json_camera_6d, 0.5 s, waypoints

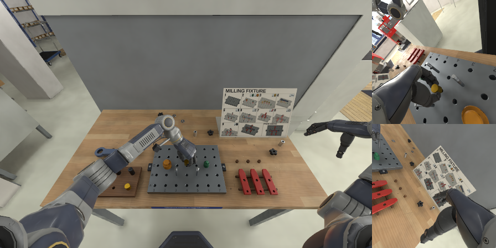R 538 76 534, 0 70 72, -43 -65 63, 96, tips 15 -12 123, 21 106 124, 4 106 125, -13 107 122, -28 104 102. L 2 188 676, 1 69 72, -87 -35 35, 16, tips 15 -30 124, 23 -62 126, 6 -61 125, -10 -43 56, -22 -42 51. Base. Head 0 46. Camera 1531, 0 -70 -72
{"right": {"position": [0.538, 0.076, 0.534], "rotation": [-0.901, 0.311, -0.303, -0.434, -0.646, 0.628], "gripper": 0.096, "thumb": [0.015, -0.012, 0.123], "index": [0.021, 0.106, 0.124], "middle": [0.004, 0.106, 0.125], "ring": [-0.013, 0.107, 0.122], "little": [-0.028, 0.104, 0.102]}, "left": {"position": [0.002, 0.188, 0.676], "rotation": [-0.496, 0.629, -0.598, -0.868, -0.352, 0.351], "gripper": 0.016, "thumb": [0.015, -0.030, 0.124], "index": [0.023, -0.062, 0.126], "middle": [0.006, -0.061, 0.125], "ring": [-0.010, -0.043, 0.056], "little": [-0.022, -0.042, 0.051]}, "base": [0.000, 0.000, 0.000], "head": [-0.003, 0.798]}

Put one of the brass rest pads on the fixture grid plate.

{"right": {"position": [0.538, 0.076, 0.534], "rotation": [-0.901, 0.311, -0.303, -0.434, -0.646, 0.628], "gripper": 0.096, "thumb": [0.015, -0.012, 0.123], "index": [0.021, 0.106, 0.124], "middle": [0.004, 0.106, 0.125], "ring": [-0.013, 0.107, 0.122], "little": [-0.028, 0.104, 0.102]}, "left": {"position": [0.004, 0.195, 0.682], "rotation": [-0.496, 0.629, -0.598, -0.868, -0.351, 0.350], "gripper": 0.001, "thumb": [0.016, -0.041, 0.121], "index": [0.022, -0.053, 0.123], "middle": [0.007, -0.059, 0.124], "ring": [-0.010, -0.043, 0.056], "little": [-0.021, -0.042, 0.051]}, "base": [0.000, 0.000, 0.000], "head": [-0.003, 0.798]}
